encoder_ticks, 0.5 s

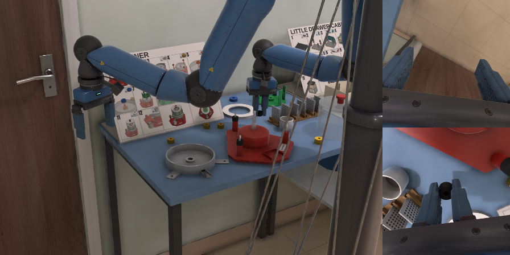R joints -2 -15 111 0 -96 45, 344 -204 72, 1 0 -100, 67 74 1, 19. L joints 23 18 92 0 -110 -23, 499 397 177, 0 0 -100, 0 100 0, 94. Torso joints 796. Base. Camera -515 1176 749, 59 -69 -42, -76 -65 -1
2021,1879,3309,2049,961,2557,19,2314,2250,3100,2048,793,1782,94,796,0,0,2048

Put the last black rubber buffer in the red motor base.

1826,1669,3519,2050,957,2595,0,2313,2250,3100,2048,794,1783,94,796,0,0,2048
